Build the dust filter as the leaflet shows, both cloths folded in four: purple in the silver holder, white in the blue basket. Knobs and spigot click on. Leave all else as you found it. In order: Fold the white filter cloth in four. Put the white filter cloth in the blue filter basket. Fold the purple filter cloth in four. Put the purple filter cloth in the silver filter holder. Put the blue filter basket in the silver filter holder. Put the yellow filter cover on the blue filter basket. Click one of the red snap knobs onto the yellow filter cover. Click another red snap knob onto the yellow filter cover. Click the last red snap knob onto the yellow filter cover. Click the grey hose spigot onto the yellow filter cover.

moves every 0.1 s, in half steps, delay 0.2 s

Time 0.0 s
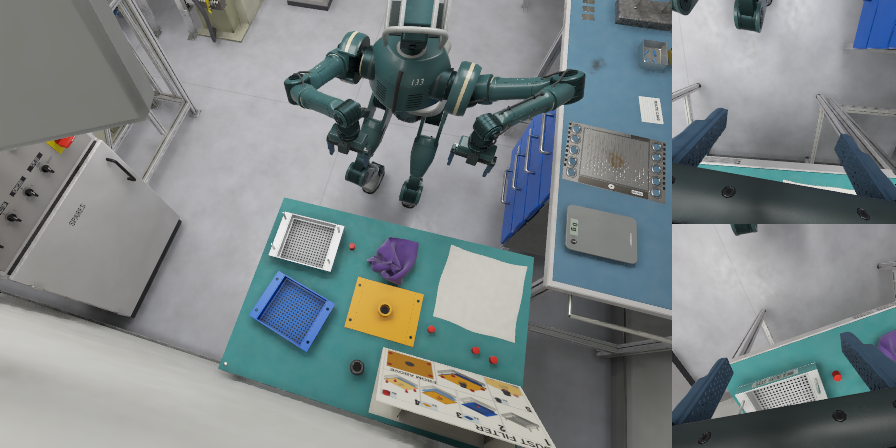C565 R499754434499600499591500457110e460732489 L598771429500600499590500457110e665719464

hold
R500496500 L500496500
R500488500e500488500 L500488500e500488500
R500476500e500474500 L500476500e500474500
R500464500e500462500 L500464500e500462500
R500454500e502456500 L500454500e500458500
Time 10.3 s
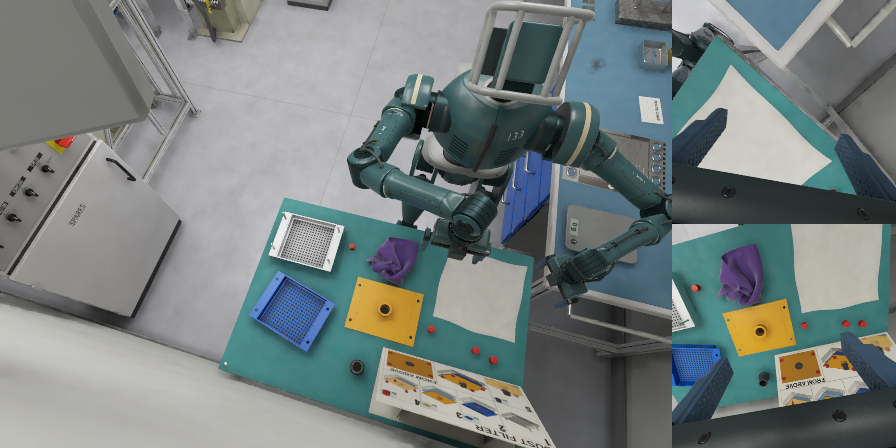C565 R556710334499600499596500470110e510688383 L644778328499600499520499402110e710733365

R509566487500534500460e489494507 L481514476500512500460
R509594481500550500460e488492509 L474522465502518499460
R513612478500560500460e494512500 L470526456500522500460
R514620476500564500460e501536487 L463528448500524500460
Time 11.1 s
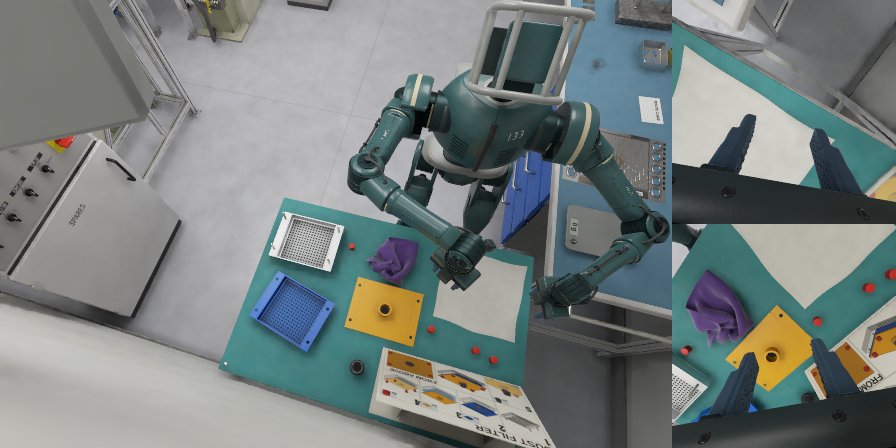C565 R560744327498600500559501419050e509694382 L634787314499600501496501400052e697739356

R516622475498564501500 L458532443498528501500
R516624475500564500500 L460532444500526500500
R516622473500566500500 L463532448498524501500
R516620475498566501500 L471538462498520501500
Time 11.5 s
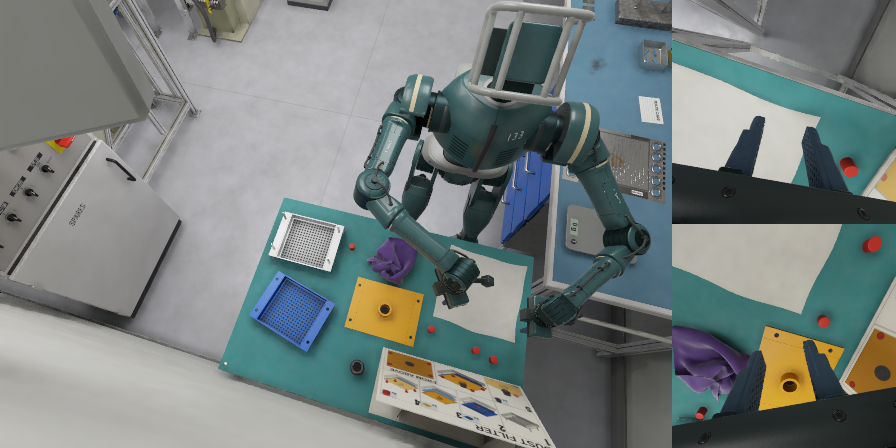C565 R563770322499600500516501401039e513707377 L625794302499600501476500403039e685742350

R512614476498560501500 L481542474498514501500
R507602481498542501500 L491546488
R505588488498526501500 L497546495
R502572493 L499540498
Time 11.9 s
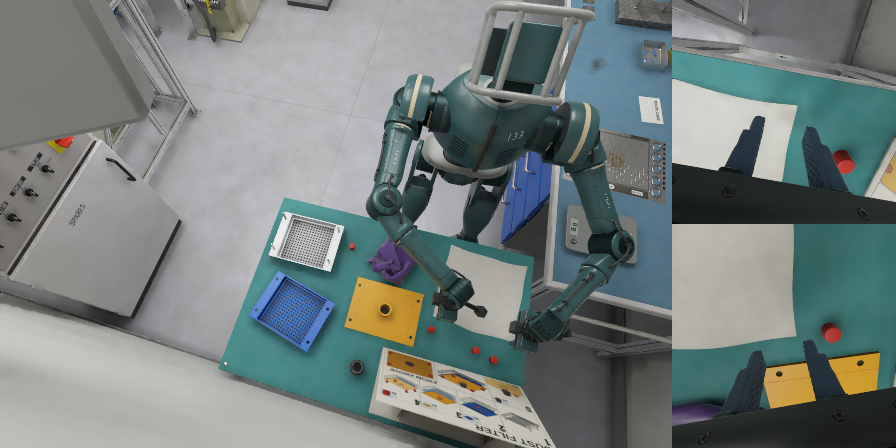C565 R566795317499600501472501404039e521720374 L620802295499600501464500407039e675744347

R501556498499504498500 L500528500
R500530500 L501514502
hold
hold
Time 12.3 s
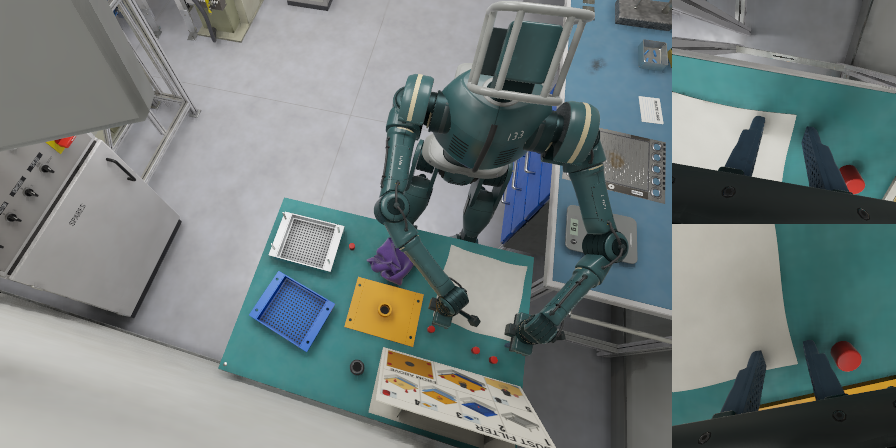C565 R567808315499600501465501406040e527730374 L619808295499600500464500407039e673747347

R500510500500500500461 L500508500502500501461
hold
L499508498
L499508496498500501500
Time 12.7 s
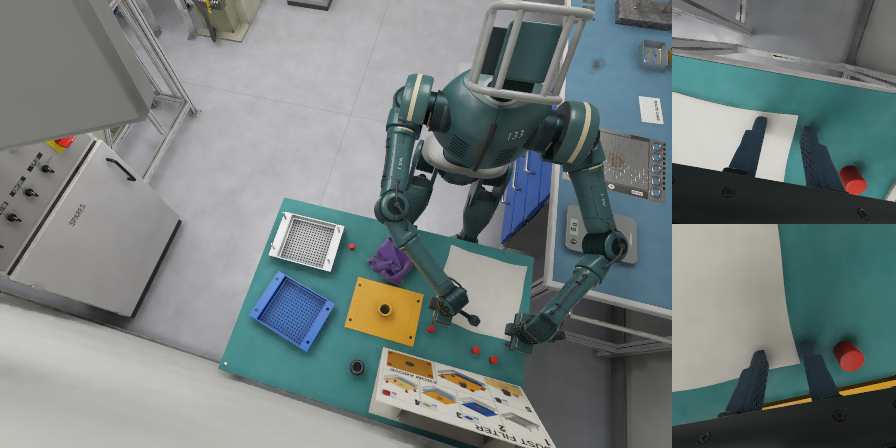C565 R567808316500600502465502406029e527730374 L620808295499600501464501407030e673747347

hold
hold
hold
hold
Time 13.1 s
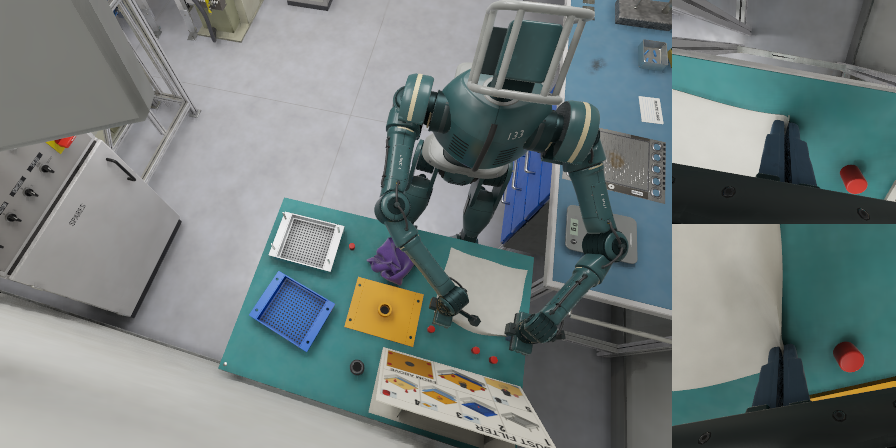C565 R567808316500600502465501407002e527730374 L620808295499600501464500407002e673747347

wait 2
R500486508499500502500 L505484509
R506458521497500503500 L510456522498500501500
R514428536496498501500 L516428535496500501500
R519416547496500501500 L519416547496500501500
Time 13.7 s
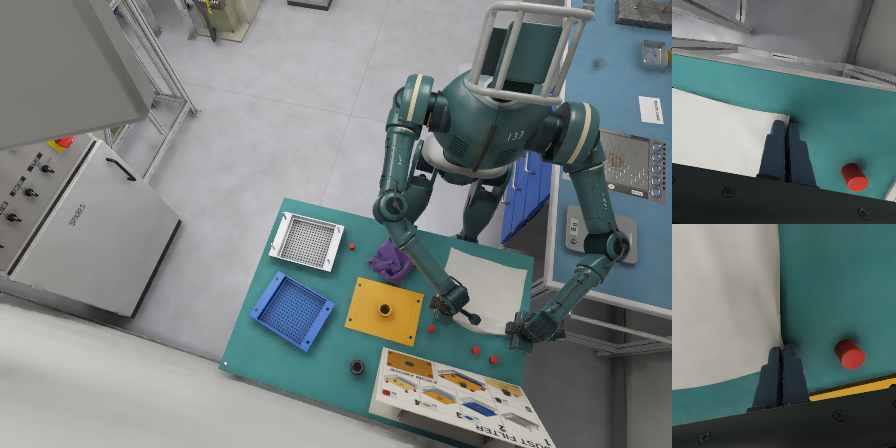C565 R567806317499600501464500407002e526729374 L620806296499600500464500407002e674747348

R523422556494500502500 L523422556493498504500
R528432565491500505500 L525432564491498505500e571472527
R530446575489500505500 L530446575489500505500
R532460581487500506500 L532462582487500506500
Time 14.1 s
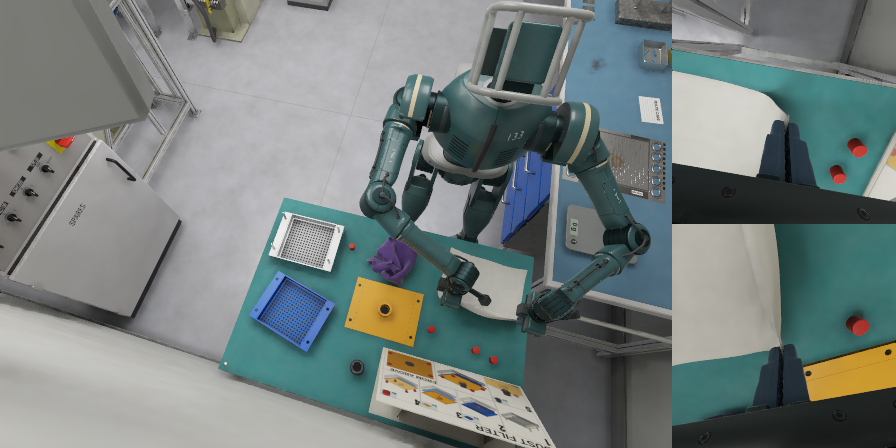C565 R572790327498600496465495407002e517719376 L624790306497600495465494407002e686743350

R530486581485500506500 L532488582487500506500
R531506577485500506500 L531508577487500506500
R528528573487500506500 L530528573487500506500
R525540570487500506500 L529542569487500506500
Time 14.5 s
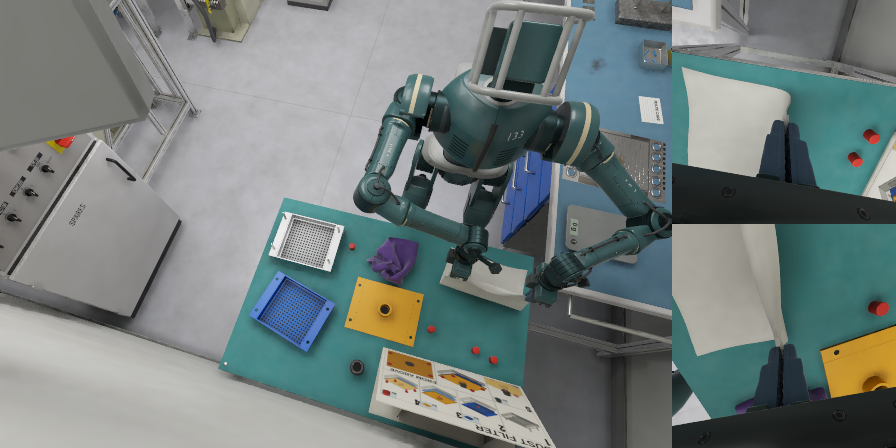C565 R578784343493599485465484408002e513711377 L631784323493599485465484408002e701738359

R523548564487500506500 L525548562487500506500
R521550555489500505500 L521548555488500503500
R518552545493500504500 L517550547492500502500
R514552538494500502500 L515552540494500502500
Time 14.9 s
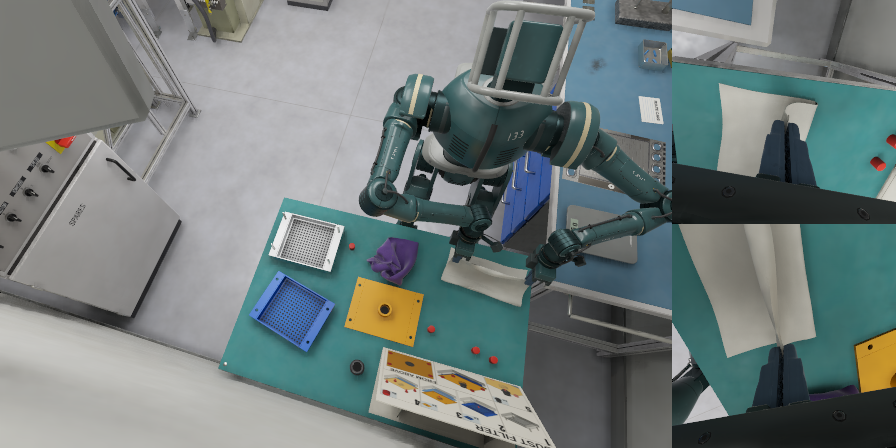C565 R584792357490596476466474410002e517714375 L636792336489596475466473410002e713735370

R513552532496498501500 L513550532
R510546528496498501500 L509542527496500501500
R507526517498500501500 L506526515
R502508506 L502510508
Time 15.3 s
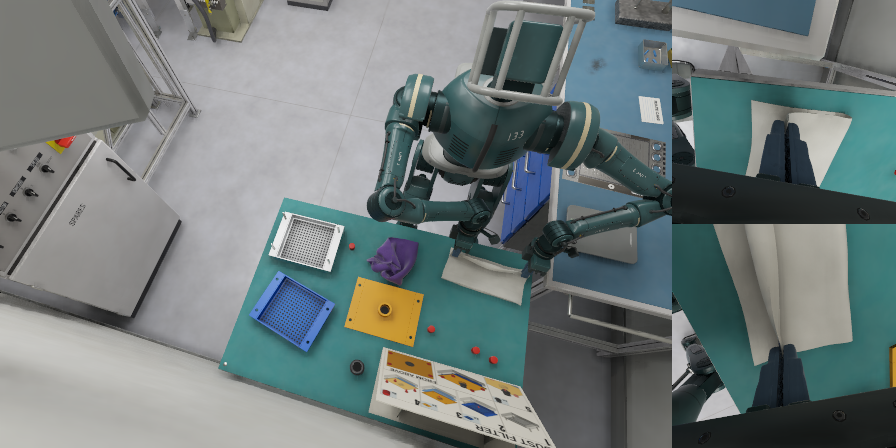C565 R587803365488595472467470410002e523721374 L639803344489595472466470411002e717735376

hold
hold
R500500500500500500540 L499500498500500500540
R500500500500500500540 L499500498500500500540
R500500500500500500540 L500500500500500500539
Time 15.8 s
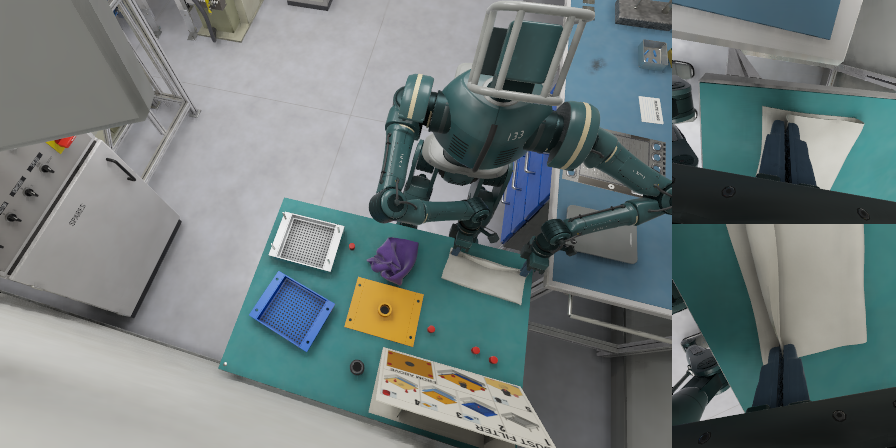C565 R587805366488595472467469411002e524724374 L640805346488595471466469411002e718736377

hold
hold
hold
hold
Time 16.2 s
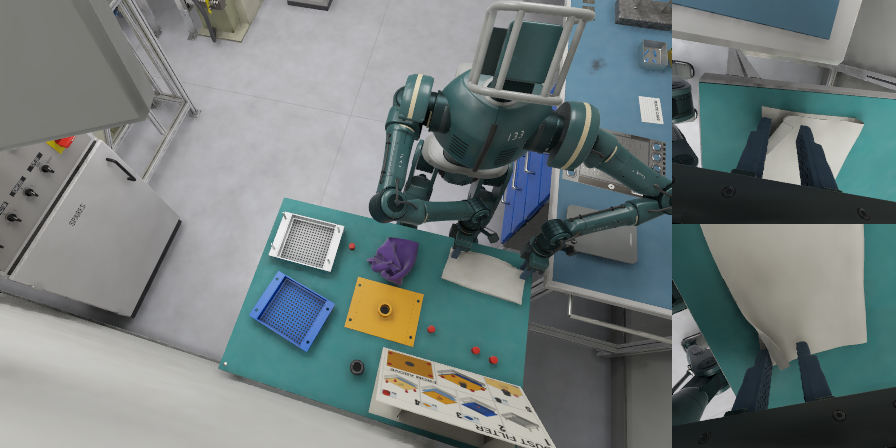C565 R587805366488595472467469411031e524724374 L640805346488595471466469411032e718736377

hold
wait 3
R502494506504500499500 L502490506506500498500
R504484515508500498500 L506478513515500496500
R504470514521500492500 L502464514530498490500
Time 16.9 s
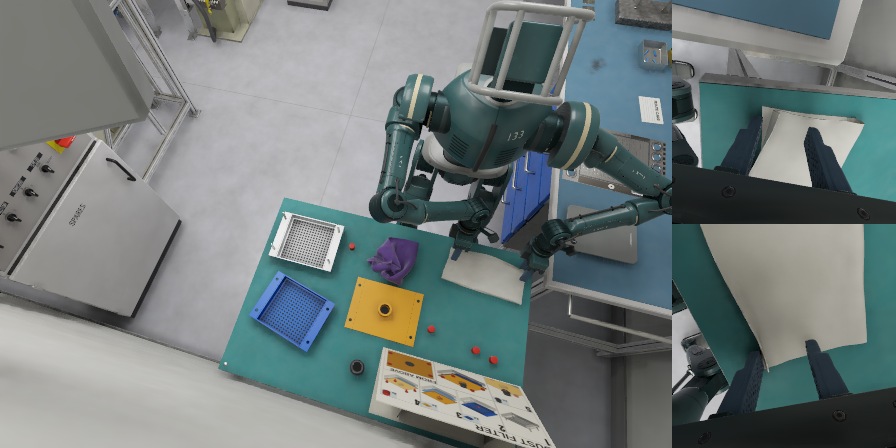C565 R587805366488595472467469411044e524724374 L640805346488595471466469411044e718736377

R502458508536500486500 L492452510547496483500
R496444499538498486500 L462458506542476487500
R486432502530492490500 L432476508519450495500
R458444505519476495500 L412494513504432499500
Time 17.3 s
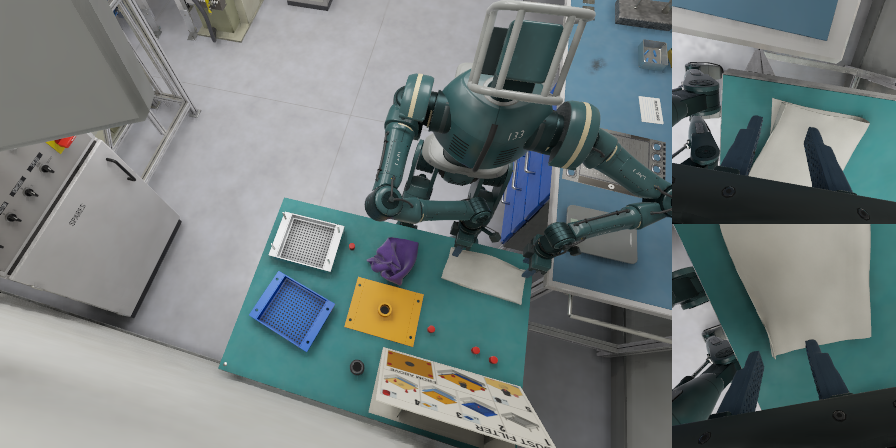C565 R588799369493599486466484407044e520721375 L640798348495599491466490406044e714736373

R426470509508460498500e424466535 L404502513498426499500e409564454
R404490513502448499500 L402506512498424499500
R398494515500446500500 L400508512498424499500e396554466
R398494515500444500500 L402508512498424499500e397532461
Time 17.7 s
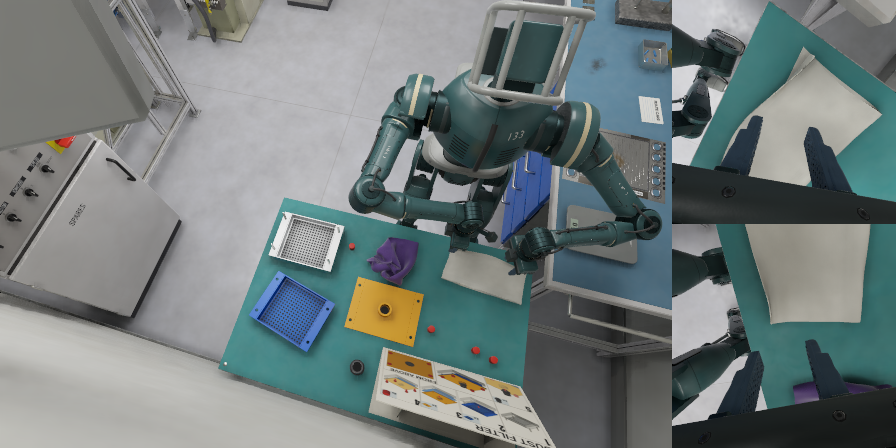C565 R580789370499600500481500402044e507715380 L624795350499600498508499400044e698749362

R400496514500444500500 L402506512496424499500e399506454
R400496514501446502500 L404506511496424499500e399490454
R403496516501446502500 L404506513498426499500e398482461
R403496516501444502500 L416508512499432498500e409480470
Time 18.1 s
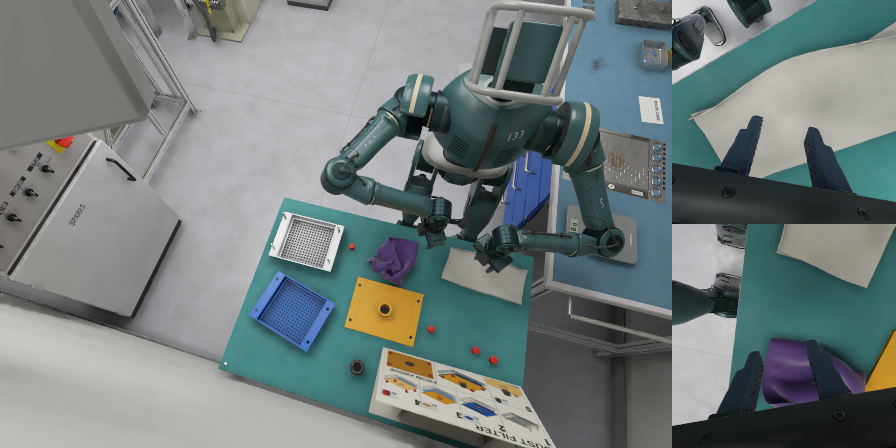C565 R558787373499600499520500402044e489710393 L603797353502600497559496419044e676756354

R402496512501444502500 L430512510499440498500e425496489
R406496513502448501500 L453522508500458500500e452512505
R414494512500452500500 L472534505501480502500
R428494511500460500500 L490542503
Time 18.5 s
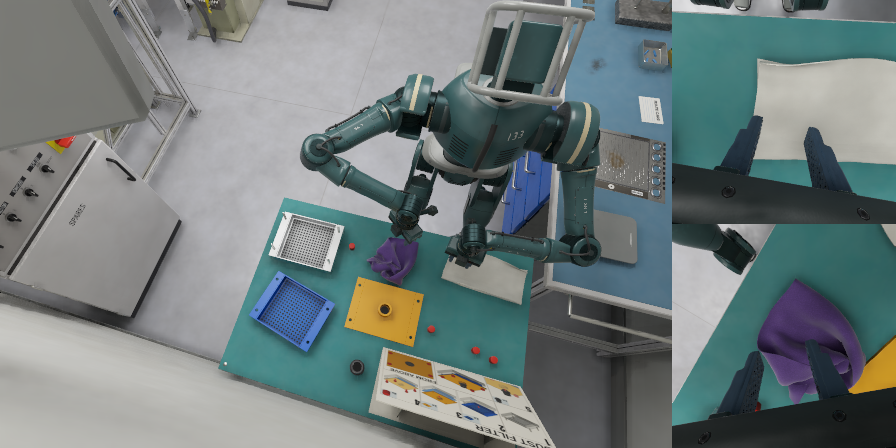C565 R538787376499600499556500417044e476707411 L586799355506600497590493456044e657753348

R446496506501468502500 L498544501
R468498502501480502500 L501532502500500500500
R486500502
L500504500
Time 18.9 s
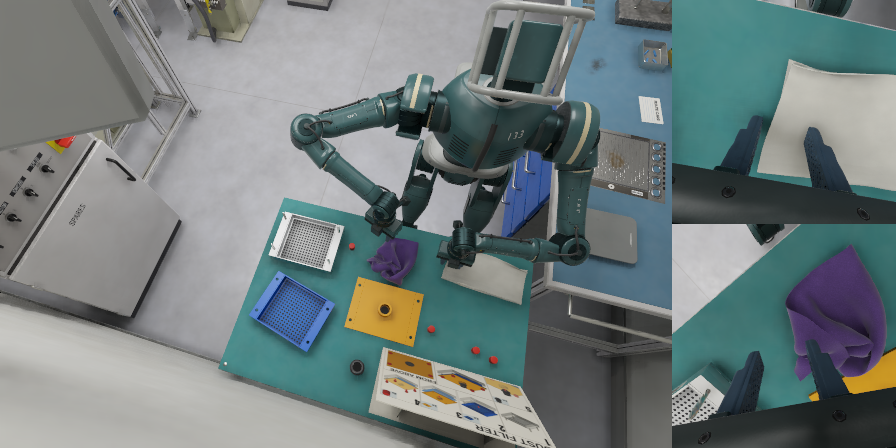C565 R523785378500600499578500437044e470707426 L582807356506600498593494464044e654757350

hold
L502504499500500500460
L508504498500500500460
L519504493499500498460
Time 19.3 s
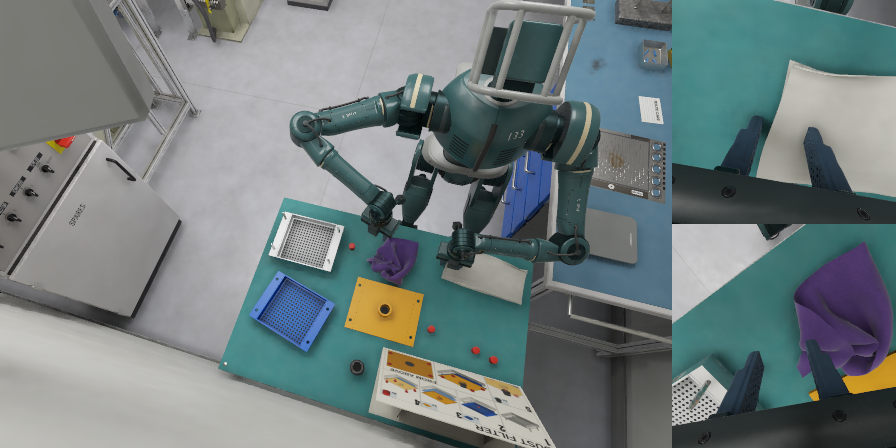C565 R521785379499600499580500440044e469707427 L582808356505600498593494465043e654757351

L527504491
L525504491
L517504495
hold
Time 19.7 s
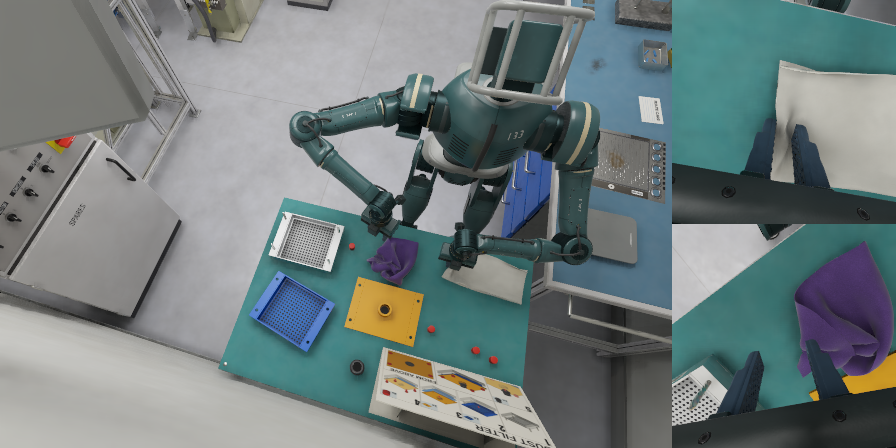C565 R521785379499600499580500440044e469707427 L585808355505600497593494465013e657757351

hold
L506504498
L508500498
L517480493501500502500
L526452489502500506500
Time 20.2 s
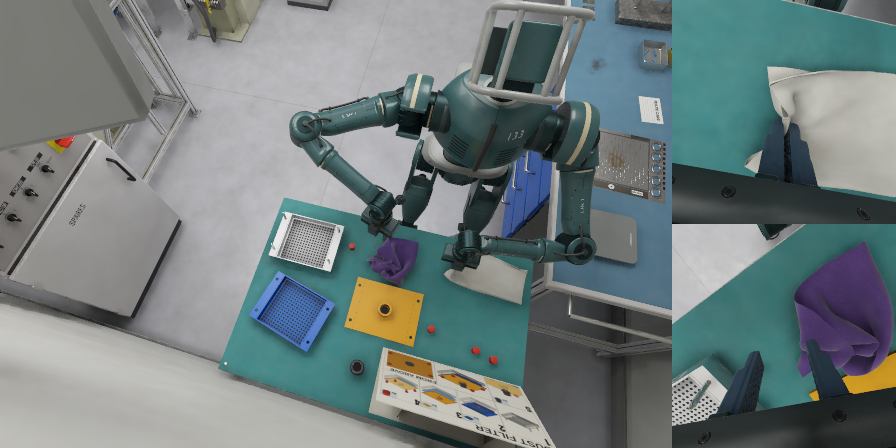C565 R521785379499600499580500440044e469707427 L586808355505600497593494465003e658757351

L538428486503500510500
L545420484505500511500
L558426478509500518500
L569440473512500528500e617460519
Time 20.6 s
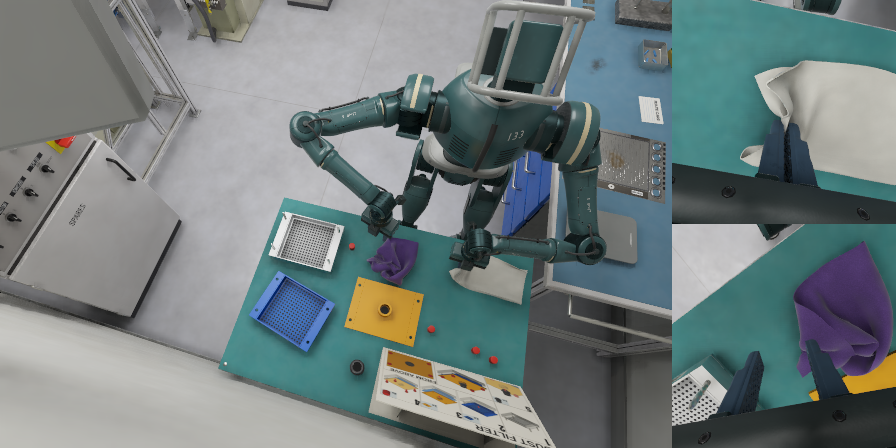C565 R521785378499600499580500440044e469707427 L591800353501600498594498465003e665753349

L577460471513500534500
L579480471513500534500
L575506472513500534500
L570524475513500534500
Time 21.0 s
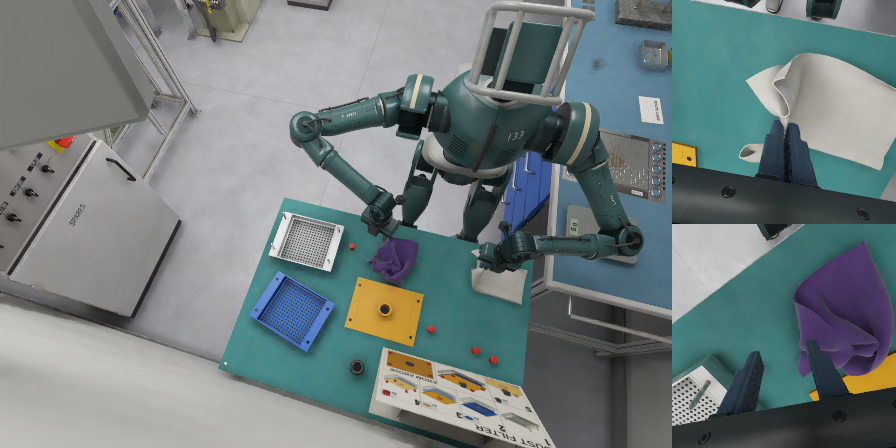C565 R521785378499600499580500440044e469707427 L605787347483598505592517465003e688746353

L566538476513500532500
L562542475510500530500
L556546477507500525500
L547546481505500517500
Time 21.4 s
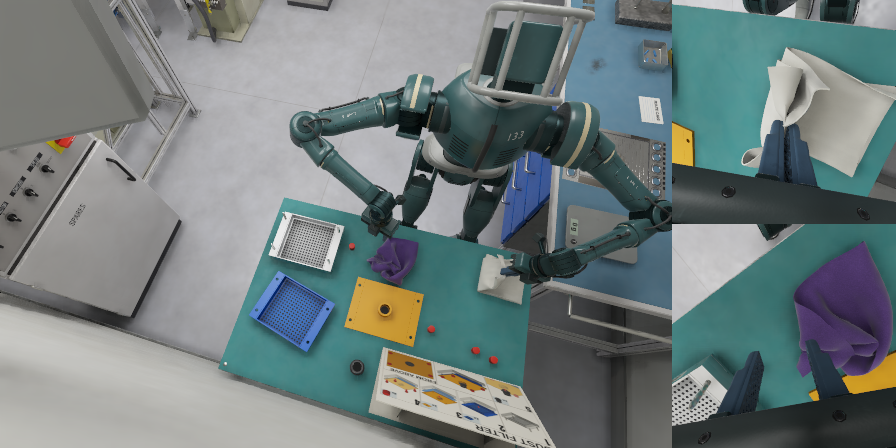C565 R521785378499600499580500440044e469707427 L620790342461591515585542468003e709740367

L538546486505500511500
L530540490504500507500
L519524495501500504500
hold
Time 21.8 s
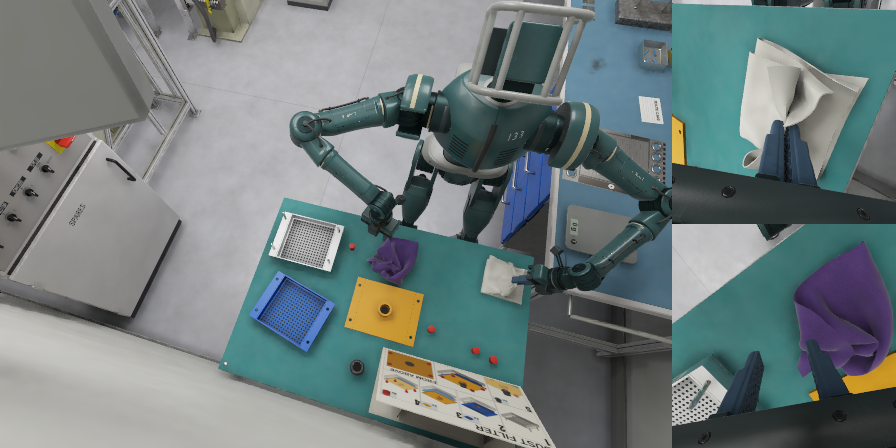C565 R521785378499600499580500440044e469707427 L630800338448584519578555471003e715738374

hold
hold
L500500500501500502500
L500500500501500502540
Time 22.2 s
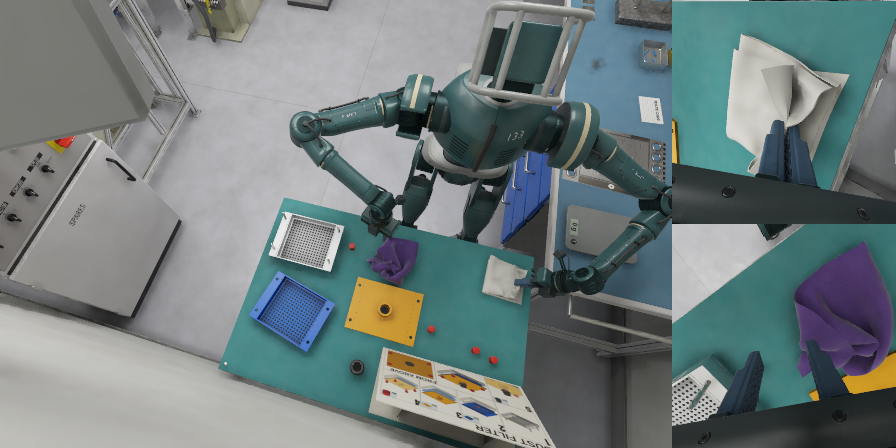C565 R521785378499600499580500440044e469707427 L632803337447583519577556471003e715738375

L500500500500500500540
L500500500500500500537
hold
hold
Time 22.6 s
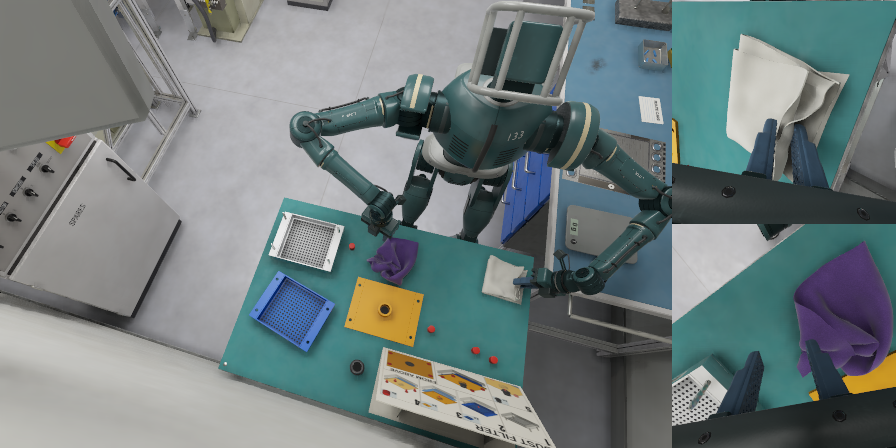C565 R521785378499600499580500440044e469707427 L632803337447582519577557471021e715738375

hold
hold
hold
R506500498 L500500500499500498500
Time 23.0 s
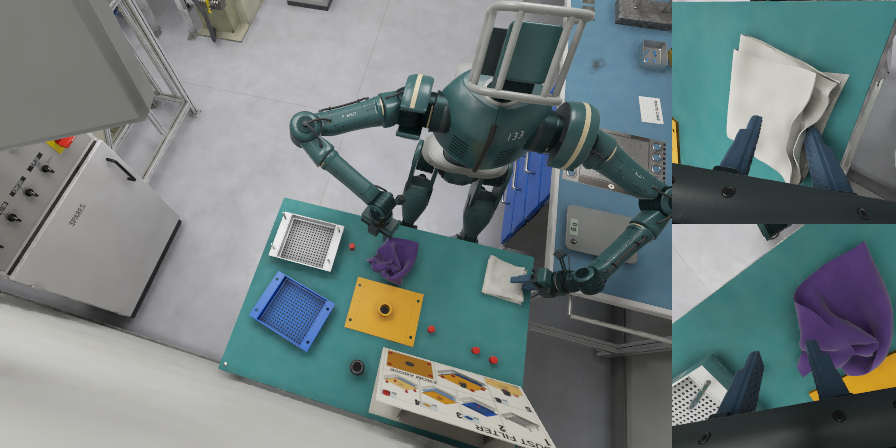C565 R521785378499600499580500440044e469707427 L632803337446582519577557471044e715738375

R530500488500498500500 L505502497498500492500
R558502478499494498500 L511502495498500484500
R589502468499492498500e539494407 L514502492495502474500
R610502460499490496500e556494390 L518502491493502467500
R621502455497490497500e569500386 L526504487488502462500
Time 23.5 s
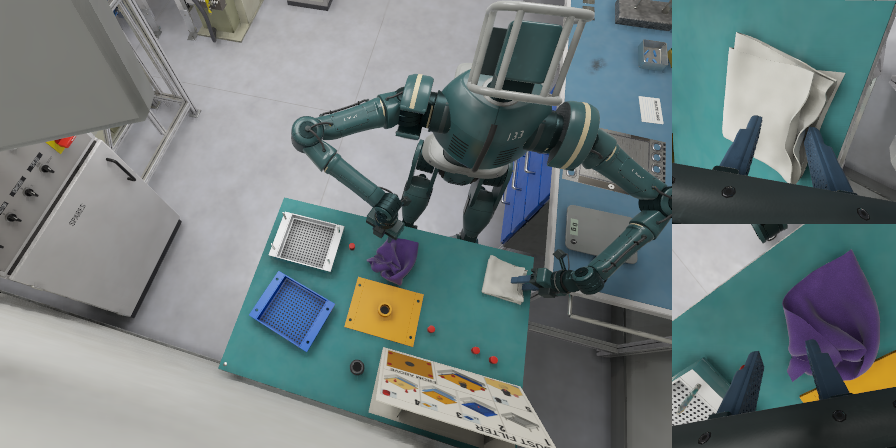C565 R527786376499600499581500441044e471707421 L634803337451585518580552470044e715738374

R623504457497490497500e577508395 L533504483485500460500
R625502458497488497500e586512403 L535498482483500459500
R623500457497488495500e595508413 L535486484481500461500
R623500457498488494500 L529464486485500469500
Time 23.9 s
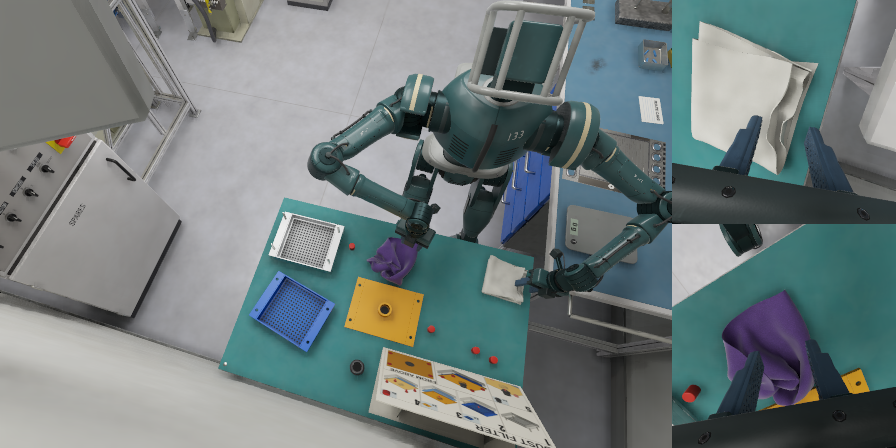C565 R551786367501600498585498447044e485707398 L639804334475596511590528466044e712738371

R623500457499490496500 L525444485490502478500
R623502457497490497500 L523444479493516488500
R623504457497488495500 L526454472497532495500
R623502455497488495500 L528464466499542498500
